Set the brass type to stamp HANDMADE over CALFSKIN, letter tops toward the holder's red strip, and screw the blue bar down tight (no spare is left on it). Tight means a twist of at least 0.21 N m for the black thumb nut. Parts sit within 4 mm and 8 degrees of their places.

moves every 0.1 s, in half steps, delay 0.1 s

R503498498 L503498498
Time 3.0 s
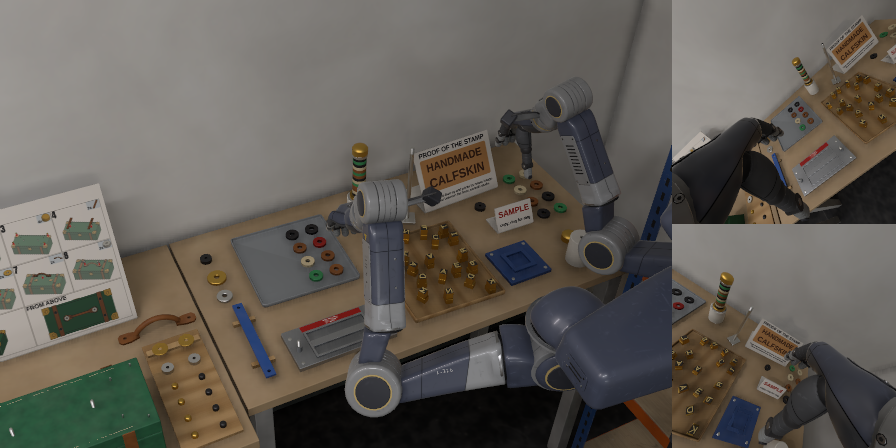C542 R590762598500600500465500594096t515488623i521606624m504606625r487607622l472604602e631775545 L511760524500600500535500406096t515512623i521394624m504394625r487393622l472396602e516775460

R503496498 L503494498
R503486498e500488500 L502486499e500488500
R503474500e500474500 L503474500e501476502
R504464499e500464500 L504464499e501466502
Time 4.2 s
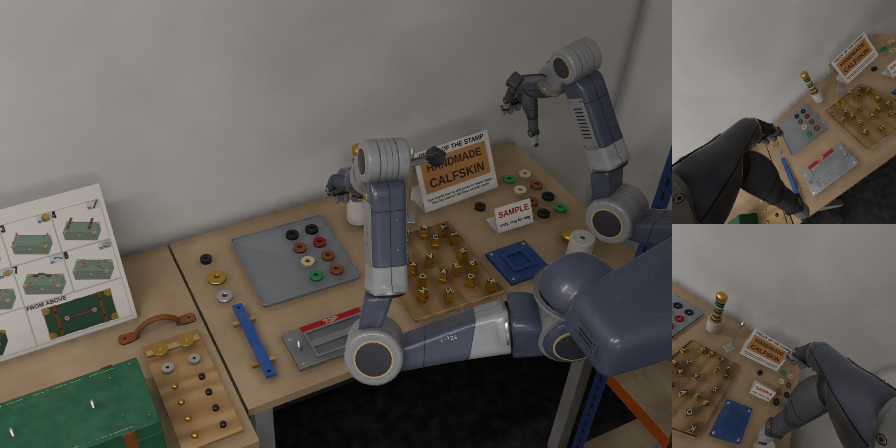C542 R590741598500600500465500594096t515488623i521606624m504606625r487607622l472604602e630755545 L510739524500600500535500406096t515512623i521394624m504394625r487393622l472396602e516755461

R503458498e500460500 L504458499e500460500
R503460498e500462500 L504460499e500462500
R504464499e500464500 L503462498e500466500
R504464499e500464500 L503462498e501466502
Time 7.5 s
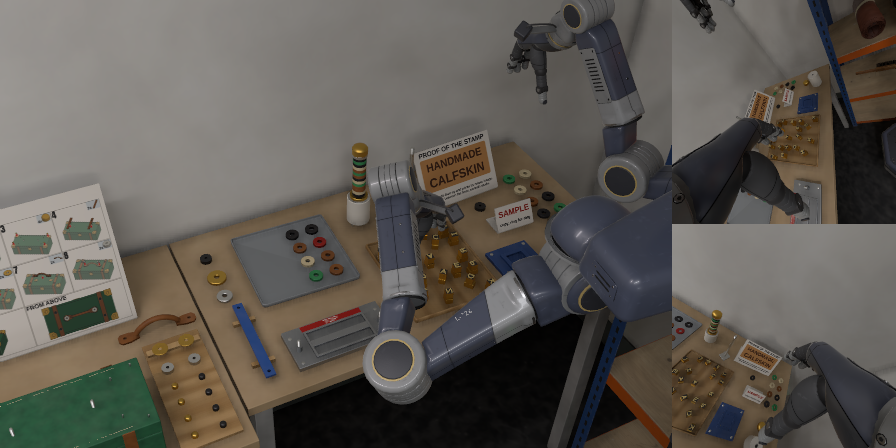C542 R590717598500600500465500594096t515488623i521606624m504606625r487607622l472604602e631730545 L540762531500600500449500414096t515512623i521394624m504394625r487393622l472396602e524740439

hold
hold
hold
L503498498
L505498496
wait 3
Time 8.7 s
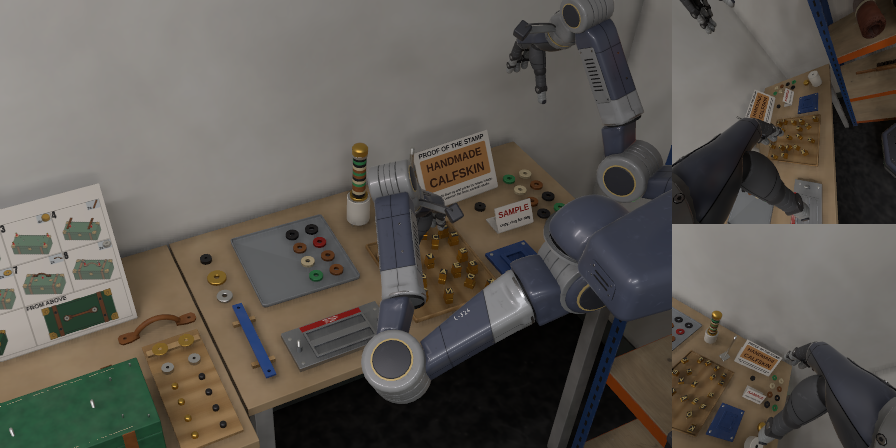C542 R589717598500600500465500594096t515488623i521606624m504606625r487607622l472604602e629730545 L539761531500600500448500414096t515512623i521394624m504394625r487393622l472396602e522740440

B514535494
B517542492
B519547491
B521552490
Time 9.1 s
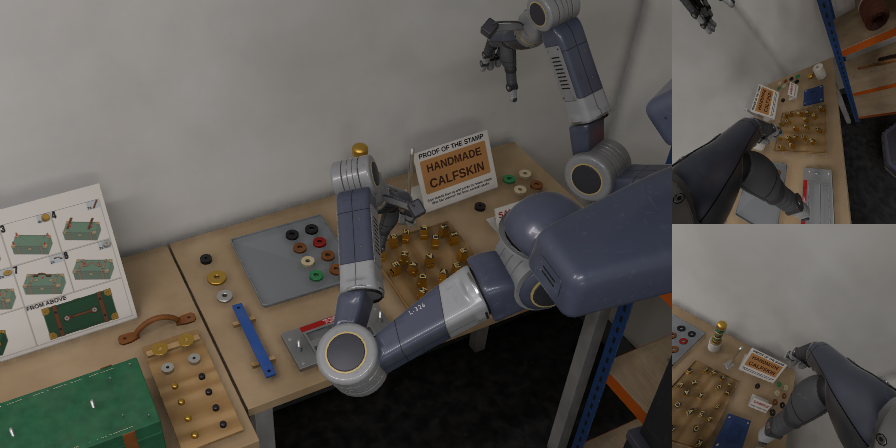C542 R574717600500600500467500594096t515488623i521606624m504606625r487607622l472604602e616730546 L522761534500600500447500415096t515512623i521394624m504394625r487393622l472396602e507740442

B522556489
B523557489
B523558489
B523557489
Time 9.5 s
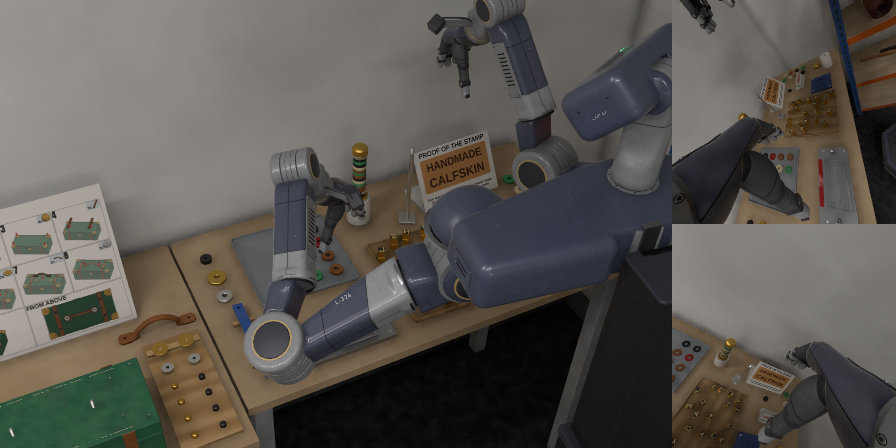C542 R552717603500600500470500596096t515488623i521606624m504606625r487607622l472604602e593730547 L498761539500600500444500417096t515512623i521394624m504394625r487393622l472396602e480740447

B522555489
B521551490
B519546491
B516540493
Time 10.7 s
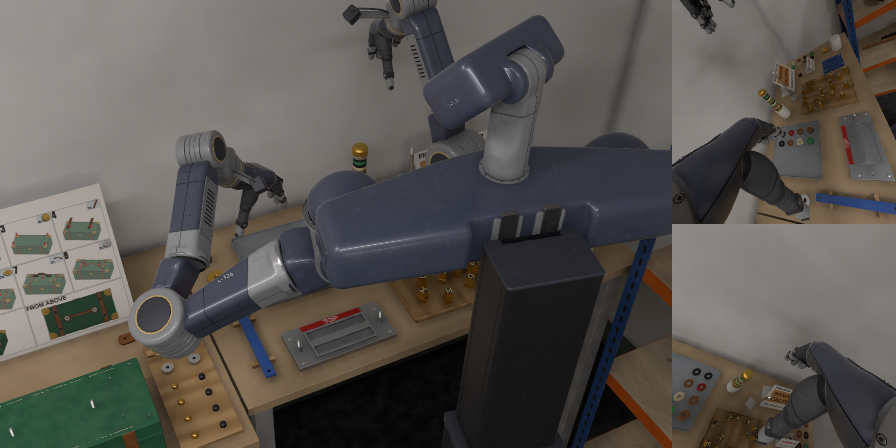C542 R520717609500600500475500597096t515488623i521606624m504606625r487607622l472604602e554730552 L463761548500600500440500420096t515512623i521394624m504394625r487393622l472396602e436740458

hold
hold
hold
hold
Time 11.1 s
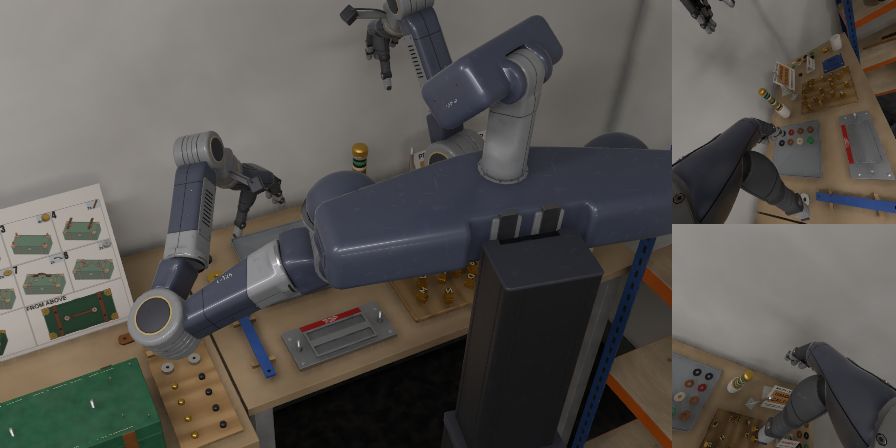C542 R518717609500600500475500597096t515488623i521606624m504606625r487607622l472604602e554730552 L462761547500600500440500420096t515512623i521394624m504394625r487393622l472396602e436740458

hold
R504498499
R507496504503500500500
R515492510506500500500
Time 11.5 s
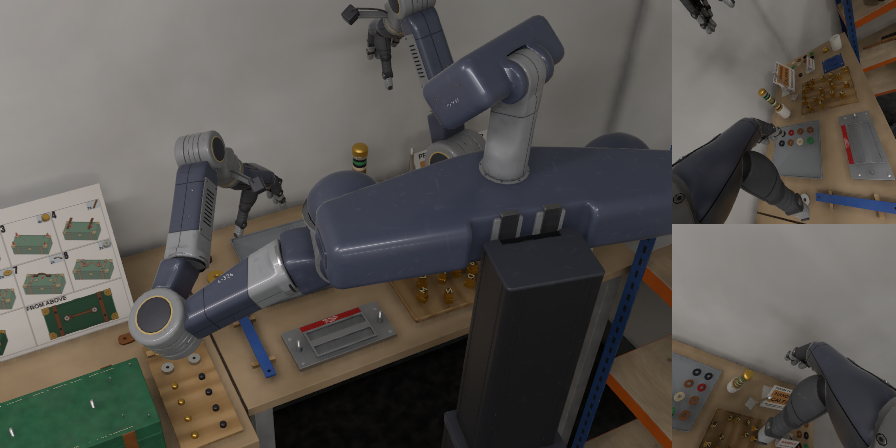C542 R519717609500600500475500597096t515488623i521606624m504606625r487607622l472604602e554730552 L462761547500600500440500420096t515512623i521394624m504394625r487393622l472396602e436740458

R524490516508498503500e521504519
R531486521511498503500e532510525
R539484527513498502500e536510526
R544482529516498502500e543508531
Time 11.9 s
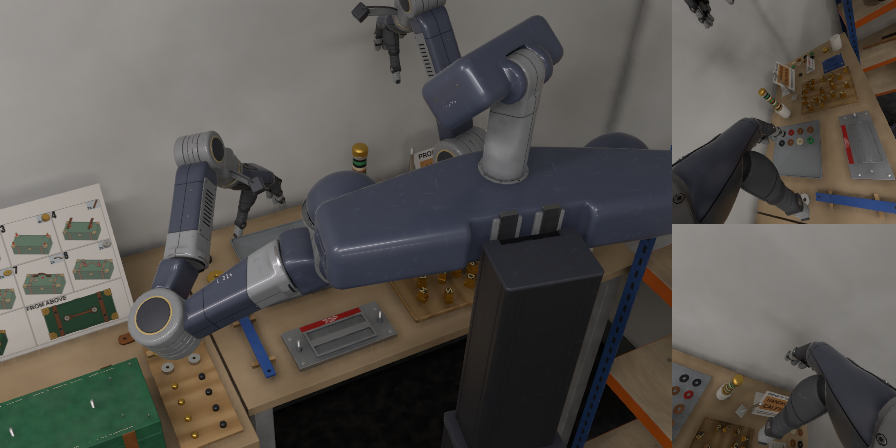C542 R524715614499600507474493596096t515488623i521606624m504606625r487607622l472604602e558731556 L462761548500600500440500420096t515512623i521394624m504394625r487393622l472396602e436740458

R549480531518498502500e551510534
R554480531520496501500e561512536
R560480528521494499500e566512534
R564480527521496499500e574514532
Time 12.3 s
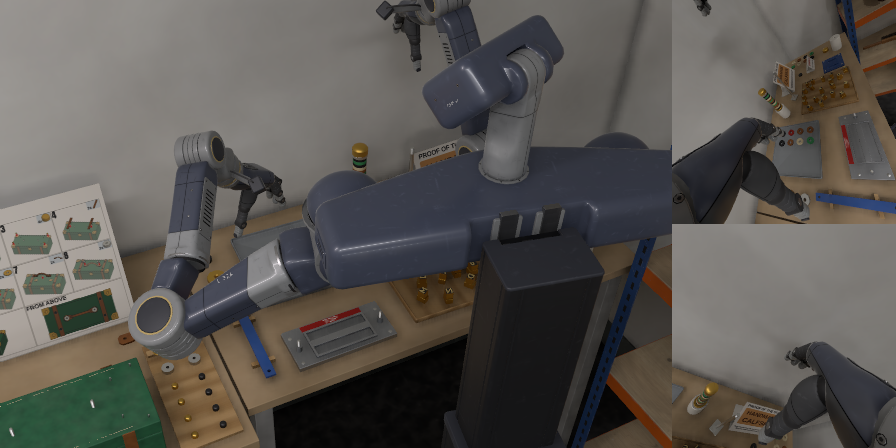C542 R534710622498598521472479594096t515488623i521606624m504606625r487607622l472604602e569733563 L462761548500600500440500420096t515512623i521394624m504394625r487393622l472396602e436740458

R569482523521496496500e581510530
R573484519520496495500e588510526
R575490515519496493500e594510521
R576494511517498495500e600508515
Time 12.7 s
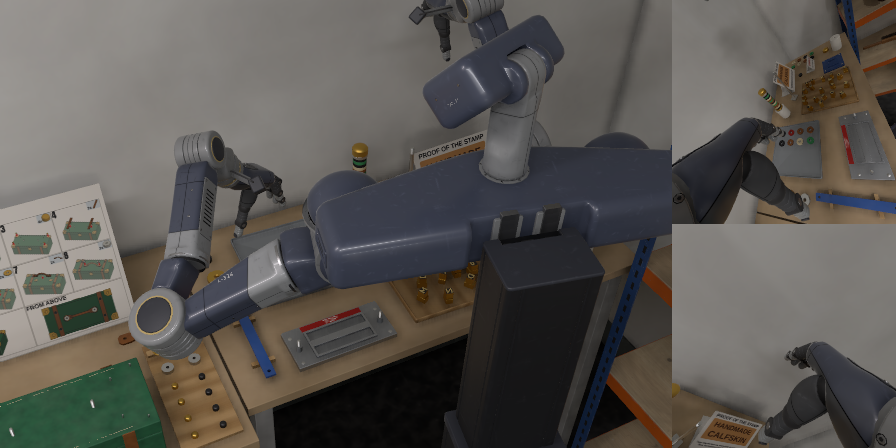C542 R549707627501593536468466588096t515488623i521606624m504606625r487607622l472604602e586736569 L462761548500600500440500420096t515512623i521394624m504394625r487393622l472396602e436740458

R576500505516498493500e606508507
R576508496512498492500e608504500
R575518489507496490500e609506490
R573528484505494490500e611506480
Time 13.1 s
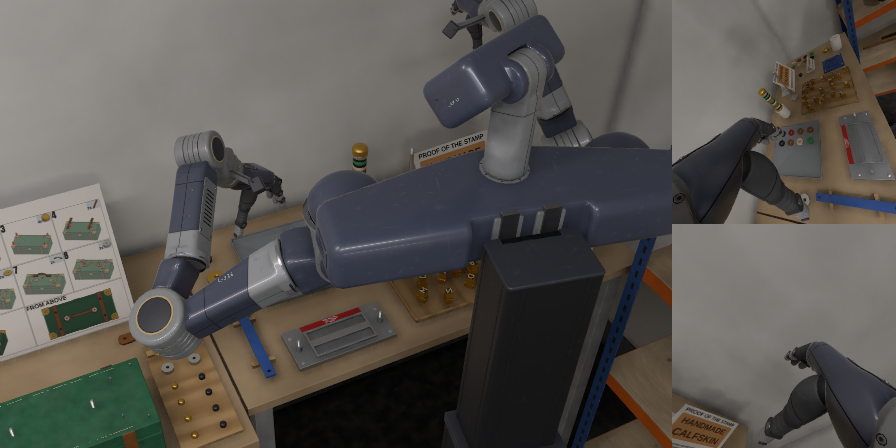C542 R565708629506589546464459584096t515488623i521606624m504606625r487607622l472604602e609738571 L462761548500600500440500420096t515512623i521394624m504394625r487393622l472396602e436740458

R569538476502494490500e610506470
R566546471497494489500e604506462
R562554463493494490500e599506453
R558562456490494493500e596506445
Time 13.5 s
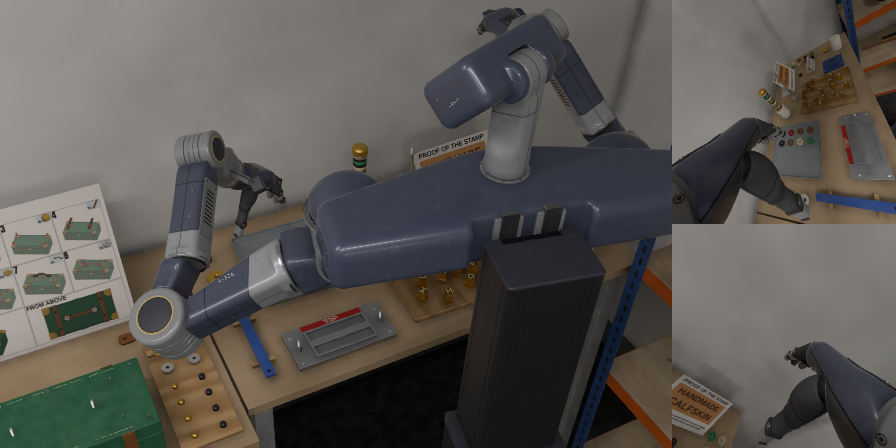C542 R579717624511588547457462582096t515488623i521606624m504606625r487607622l472604602e633739565 L462761548500600500440500420096t515512623i521394624m504394625r487393622l472396602e436740458

R555568451487494493500e588506439
R551570443483494494500e580504436
R546570438480494497500e574502430
R539570433479494501500e561502428
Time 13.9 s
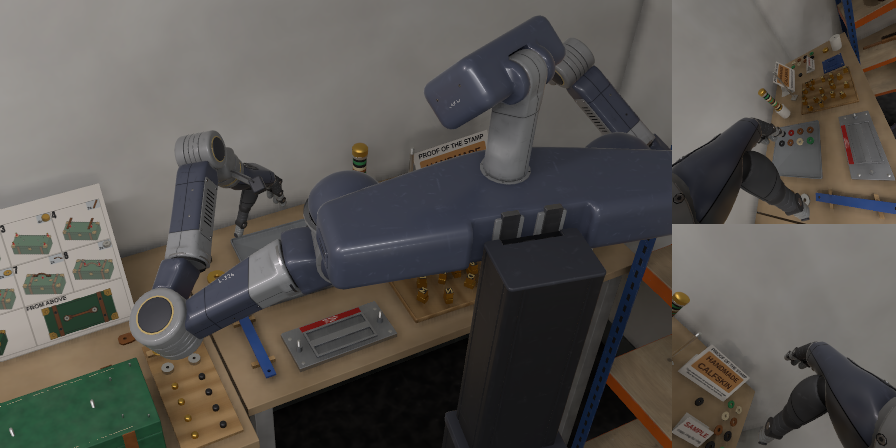C542 R591732612514591539451472583096t515488623i521606624m504606625r487607622l472604602e653740552 L462761548500600500440500420096t515512623i521394624m504394625r487393622l472396602e436740458

R533566430477494502500e553504428
R529562429477496502500e549502429
R523558428479496504500e539500430
R516550430479498506500e531502434
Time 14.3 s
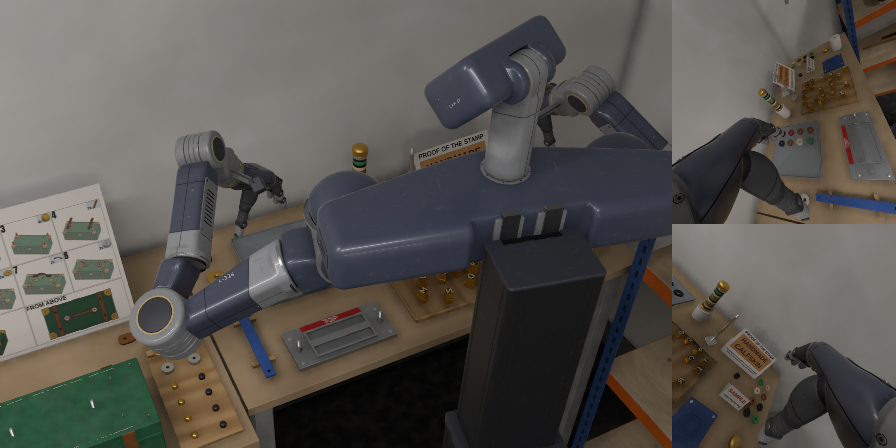C542 R598747597511596524449485584096t515488623i521606624m504606625r487607622l472604602e665741536 L462761548500600500440500420096t515512623i521394624m504394625r487393622l472396602e436740458

R512544431480498508500e524500438
R507538435480498508500e520500445
R506532442483498508500e514498451
R503526451484500507500e511502459
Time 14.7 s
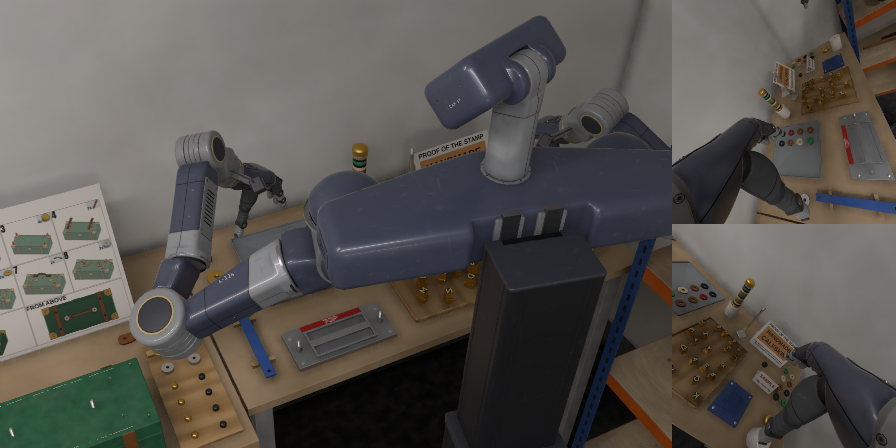C542 R600756582505599510448494585096t515488623i521606624m504606625r487607622l472604602e671742521 L462761547500600500440500420096t515512623i521394624m504394625r487393622l472396602e436740458

R500520456487500507500e507502466
R500514465491500505500e505500470
R499510473493500504500e503498480
R499506484e503496492
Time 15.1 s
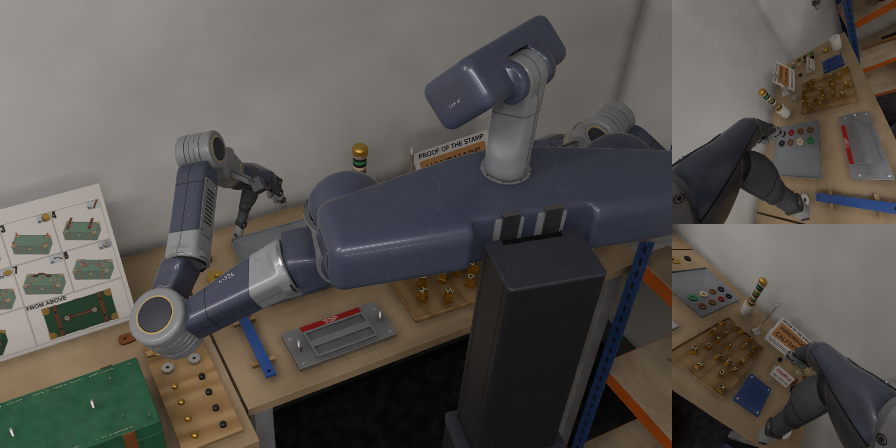C542 R599761573501600502448499585096t515488623i521606624m504606625r487607622l472604602e673742513 L462761548500600500440500420096t515512623i521394624m504394625r487393622l472396602e436740458

R500502492e500500497
Re500502500
hold
hold
hold
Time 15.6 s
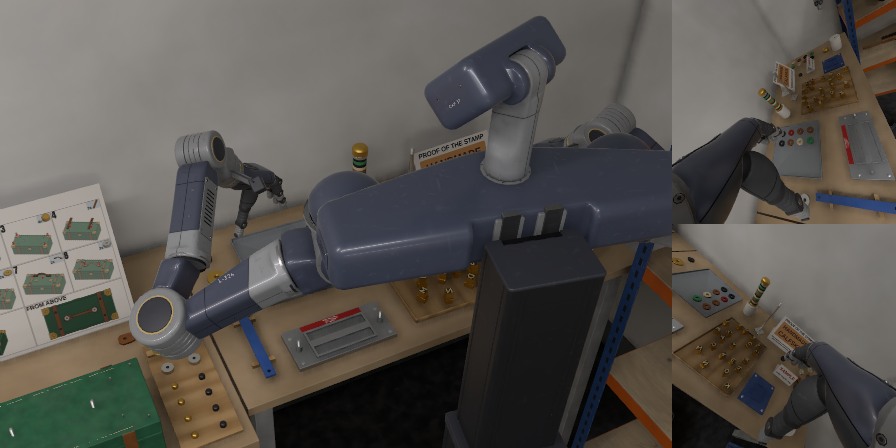C542 R599761572500600500448500585096t515488623i521606624m504606625r487607622l472604602e674742511 L462761548500600500440500420096t515512623i521394624m504394625r487393622l472396602e436740458

hold
hold
R502498496
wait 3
E490507
E465523
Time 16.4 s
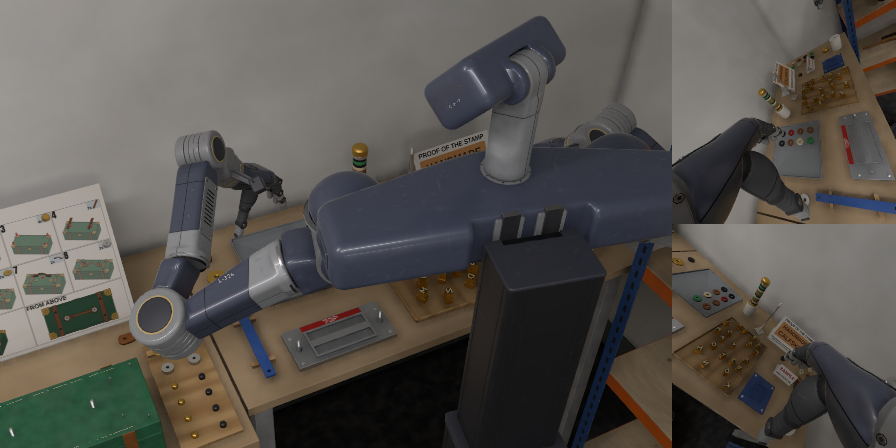C542 R599761571500600500448500585096t515488623i521606624m504606625r487607622l472604602e674742511 L462761548500600500440500420096t515512623i521394624m504394625r487393622l472396602e436740458

E434543
E412557
E410558
E430545
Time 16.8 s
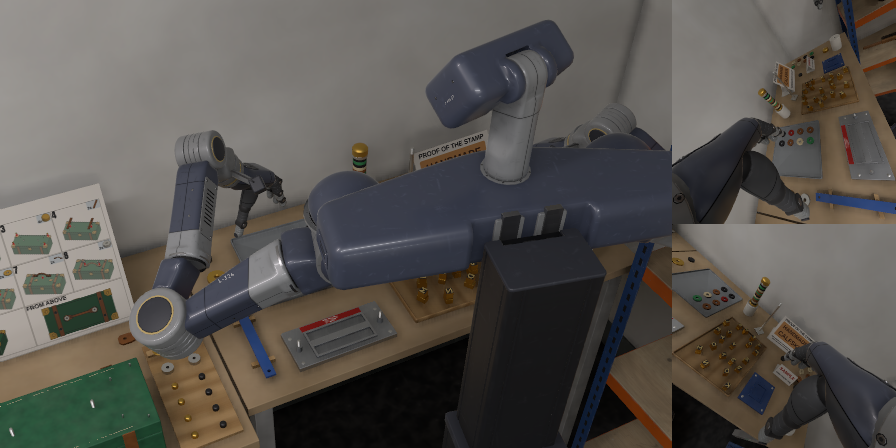C542 R599761571500600500448500585096t515488623i521606624m504606625r487607622l472604602e674742511 L462761548500600500440500420096t515512623i521394624m504394625r487393622l472396602e436740458

hold
hold
hold
hold
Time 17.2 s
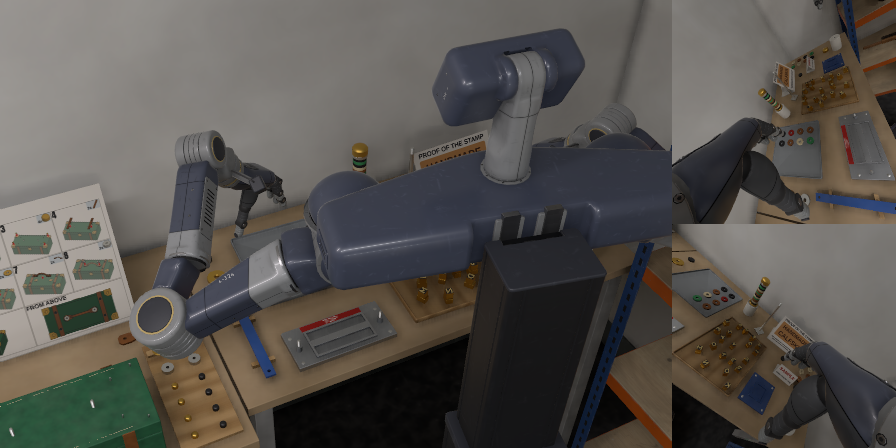C542 R599761571500600500448500585096t515488623i521606624m504606625r487607622l472604602e674742511 L462761548500600500440500420096t515512623i521394624m504394625r487393622l472396602e436740458

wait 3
Rm500499500
Ri498500500m500485500r500492501l500499501
Ri496500500m500453485r500462496l502480507
Ri495500500m501444465r502437471l505448499
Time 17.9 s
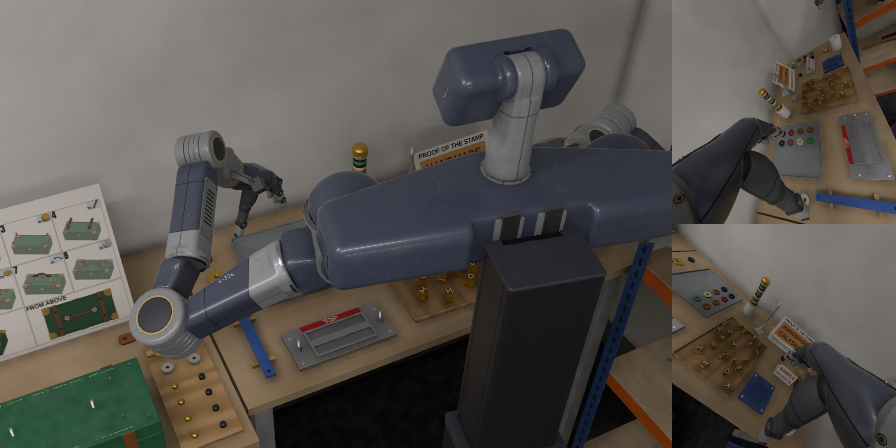C542 R599761571500600500448500585096t515488623i520606624m504597625r487602622l472603603e674742511 L462761548500600500440500420096t515512623i521394624m504394625r487393622l472396602e436740458

Rm502457453r502445450l507437472
Ri498500500m502481463r502472451l505457452
Rr501495472
Rl500500481
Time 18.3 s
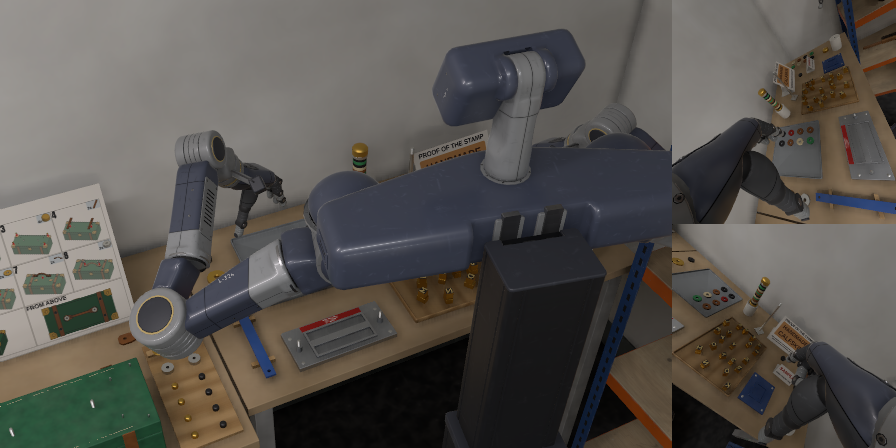C542 R599761571500600500448500585072t515488623i516604624m506544578r489540572l479538571e674742511 L462761548500600500440500420096t515512623i521394624m504394625r487393622l472396602e436740458

Rr500500497
R491504501499496502500t500508501i499492501r500500498l501500498
R474512508499488502500t500512501i499489501
R454526515500474500500t500513501i500488501
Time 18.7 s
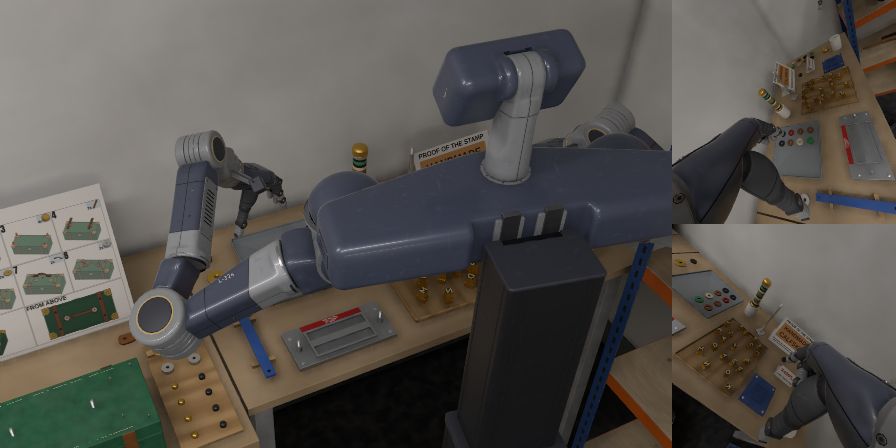C542 R598762572500600500446500584065t515492624i515601625m506543575r490540567l479539561e673743512 L462761547500600500440500420096t515512623i521394624m504394625r487393622l472396602e436740458

R437544522500460500500t500513500i500487500
R427560527500446500500t500513500i500487500
R420570528502434501500t500513500i500487500e468516565
R417574530501432503500t500513500i500487500
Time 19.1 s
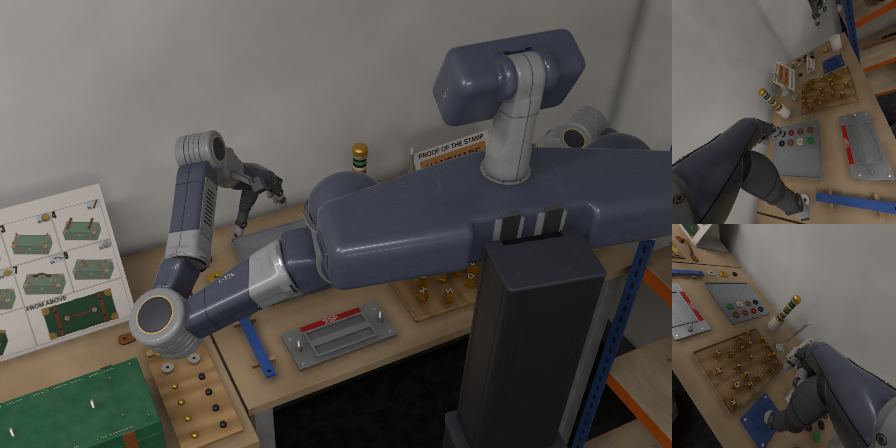C542 R584773577500600499421501561040t515508624i515584625m506543575r490540566l479539560e669746523 L462761548500600500440500420096t515512623i521394624m504394625r487393622l472396602e436740458

R415576529501436503500t500511500i500488500
R415576529501448503500t500509500i500488500
R415576529501468503500t500508500i500490500
R417576530502486501500t500509500i500495500
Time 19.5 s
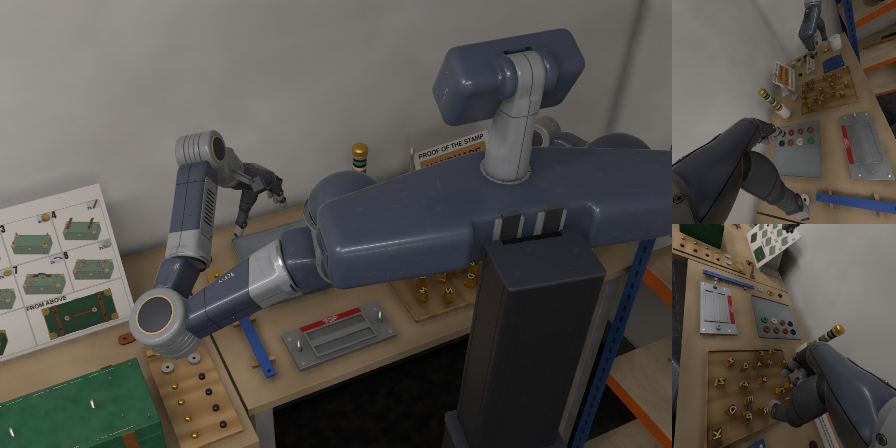C542 R565789584500600499403500523020t515521624i515570625m506543575r490540566l479539560e658750539 L462761548500600500440500420096t515512623i521394624m504394625r487393622l472396602e436740458

R417576530502496501500t500502499i500496499e432522548
R422574527t501515496i502483495m500500498r500500498l500500498e433520540
R432568524t500502500i500498500m500501500r500500499l500500499e436520530
R441560521t501515496i502487496m500500498r500500498l500500498
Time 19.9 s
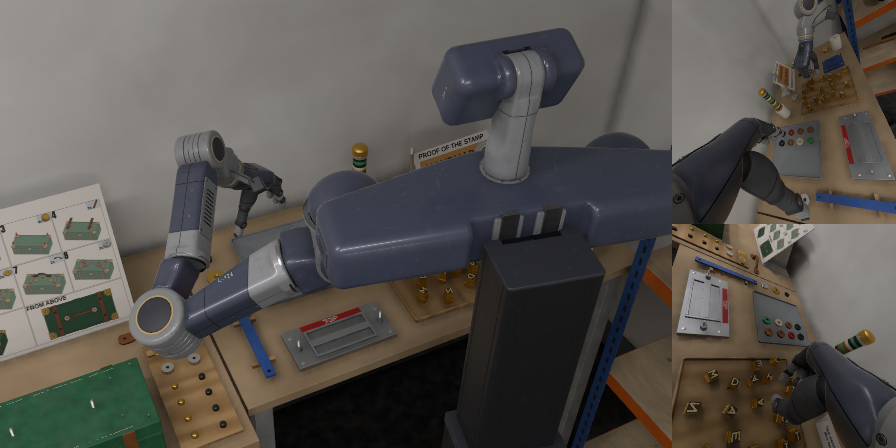C542 R547806590500600499402500519004t516531623i516558623m506543574r490540565l479539559e643754550 L462761548500600500440500420096t515512623i521394624m504394625r487393622l472396602e436740458

R453550519t499495502i498509503m500500501r500500501l500500501
R466540511i499507502
R481532506
R492522504t500497501
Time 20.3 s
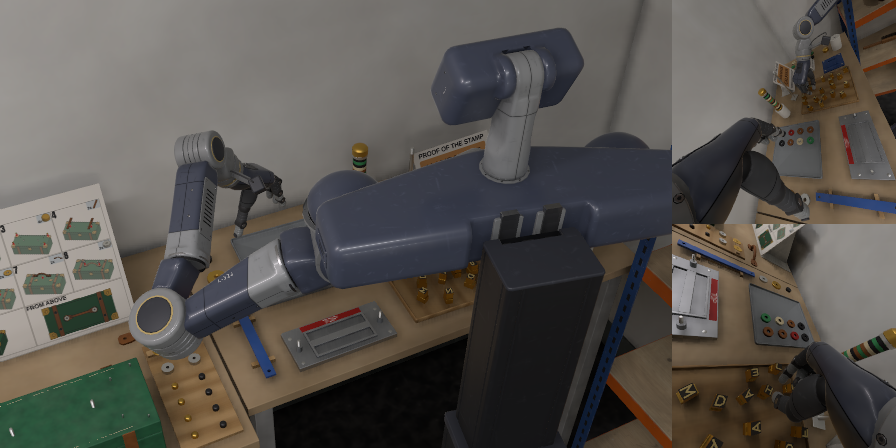C542 R538817594500600499402500519008t515530624i515563625m506543574r490540566l478539560e632758554 L462761548500600500440500420096t515512623i521394624m504394625r487393622l472396602e436740458

R499508502i500501500
hold
hold
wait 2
R501518498
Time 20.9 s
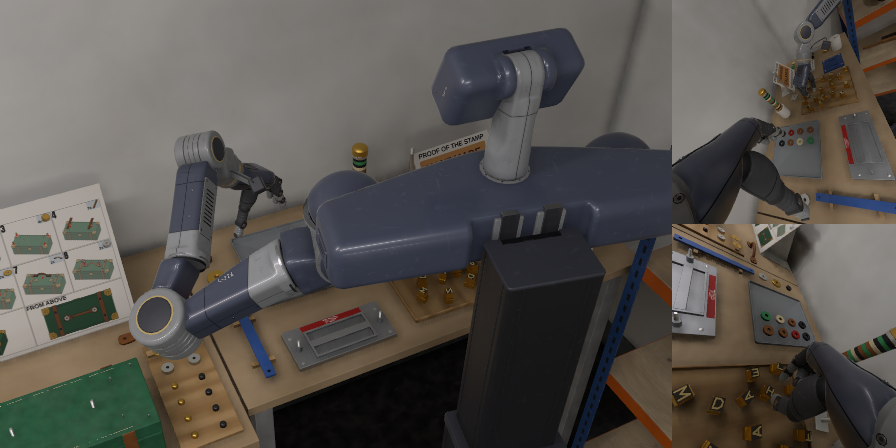C542 R537819594500600500402500519010t515529624i515564625m506543574r490540566l478539560e630759554 L462761548500600500440500420096t515512623i521394624m504394625r487393622l472396602e436740458

R499536497500502500500
R499538497
R503530499e492506499
R503522499
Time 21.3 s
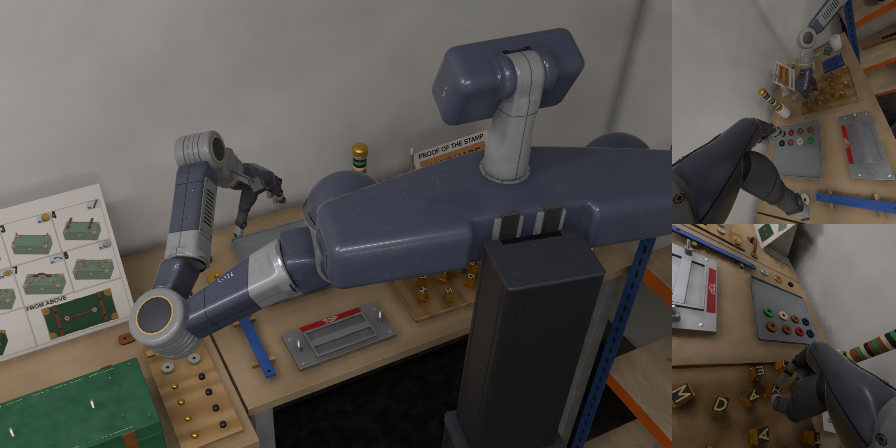C542 R537825594500600499402500520010t515529624i515564625m506543574r490540566l478539560e628761552 L462761548500600500440500420096t515512623i521394624m504394625r487393622l472396602e436740458

R503516499
hold
hold
hold
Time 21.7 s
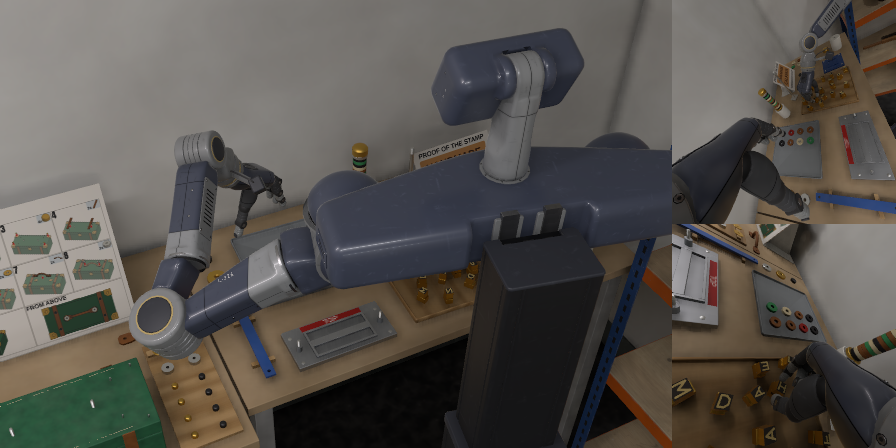C542 R537829594500600499402500520010t515529624i515564625m506543574r490540566l478539560e628762552 L462761548500600500440500420096t515512623i521394624m504394625r487393622l472396602e436740458

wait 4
Rt500506500i500495500
R503498499
Ri500495500
Rt500501500i500498500
